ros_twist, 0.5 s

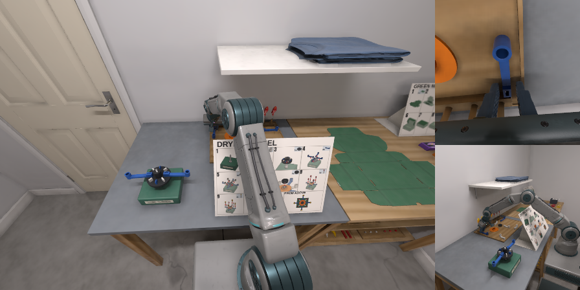R 766 129 33, 41 -3 -91, 6 100 -1, 25. Base. Camera 6 146 616, 72 -4 -69, -5 -100 0

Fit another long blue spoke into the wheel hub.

twist: {linear: {x: -0.002, y: 0.001, z: -0.005}, angular: {x: 0.02, y: 0.00, z: 0.00}}
gripper: {position: 0.006}
cmd_vel: {linear: {x: 0.000, y: 0.000}, angular: {z: 0.000}}
